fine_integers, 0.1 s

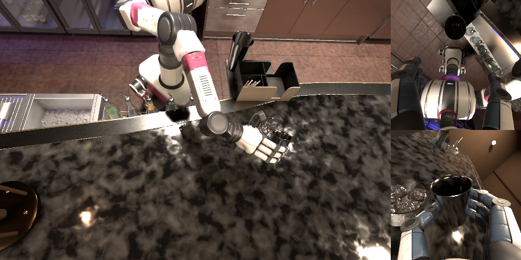R 844 -295 135, 82 49 -31, 56 -56 60, 48, tips 0 -36 145, 23 30 146, 0 29 146, -23 29 146. L 389 -21 366, 0 0 -100, 0 -100 0, 126, tips 0 76 145, 23 -74 147, 0 -74 147, -23 -74 147. Camera 760 -663 744, -23 34 -91, 74 67 7
84429,-29450,13465,20203,14196,17958,4824,0,-3649,14467,2303,3019,14637,0,2945,14647,-2303,2866,14628,38907,-2115,36559,-31413,8,9,12610,0,7575,14486,2303,-7406,14655,0,-7405,14655,-2303,-7405,14655

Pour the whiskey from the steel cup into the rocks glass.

84049,-29012,13769,19071,14584,17384,3361,0,-2125,14167,2303,2053,14439,0,2094,14510,-2303,2107,14503,38881,-2104,36570,-31420,7,-6,12610,0,7575,14486,2303,-7405,14655,0,-7405,14655,-2303,-7405,14655
